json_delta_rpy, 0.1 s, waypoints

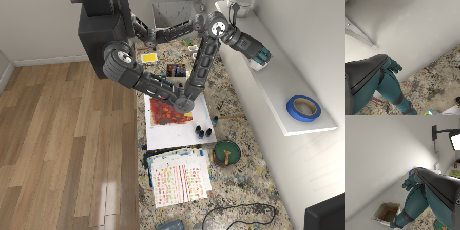R 601 -324 658, 68 33 -65, 43 -90 0, 84, tips 15 -2 124, 21 96 125, 4 96 125, -13 97 122. L 627 173 300, 1 -1 -100, -100 9 -1, 96, tips 15 12 123, 21 -106 124, 4 -106 125, -13 -107 122. Base. Camera 142 -871 1125, 11 55 -83, 98 -20 0

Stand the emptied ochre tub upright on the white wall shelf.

{"right": {"position": {"x": 10.6, "y": 7.6, "z": -17.3}, "rotation": {"roll": -0.1, "pitch": 0.0, "yaw": -0.1}, "grip": 0.77, "thumb": {"thumb_x": 0.0, "thumb_y": 6.0, "thumb_z": 0.5}, "index": {"index_x": 0.0, "index_y": -2.5, "index_z": 0.5}, "middle": {"middle_x": 0.0, "middle_y": -2.5, "middle_z": 0.5}, "ring": {"ring_x": -0.3, "ring_y": -1.1, "ring_z": 0.0}}, "left": {"position": {"x": 0.0, "y": -0.1, "z": 0.5}}, "base": {"forward": 0.0, "left": 0.2, "turn_left": 0.0}}
